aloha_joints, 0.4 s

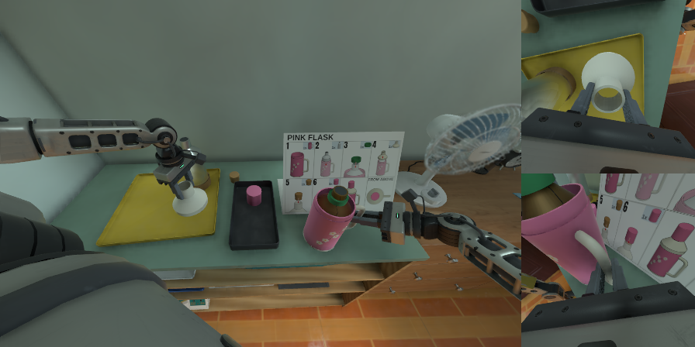R joints 55 35 -76 64 -45 52 -92, 520 -76 100, 7 88 -47, 100 -8 0, 14. L joints 105 89 -124 109 -96 72 121, 335 440 137, 0 0 -100, -98 -18 1, 48. Torso joints 489. Base. Head 28 43. Camera 113 39 567, 65 34 -68, 47 -88 0
[1.831, 1.552, -2.163, 1.902, -1.672, 1.259, 2.120, 0.44, 0.956, 0.606, -1.331, 1.114, -0.778, 0.904, -1.611, 0.12, 0.489, 0.000, 0.000, 0.000, 0.490, 0.749]

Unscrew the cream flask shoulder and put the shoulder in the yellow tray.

[1.697, 1.497, -2.229, 1.807, -1.693, 1.053, 2.102, 0.35, 0.956, 0.606, -1.334, 1.112, -0.782, 0.903, -1.610, 0.00, 0.489, 0.000, 0.000, 0.000, 0.488, 0.749]
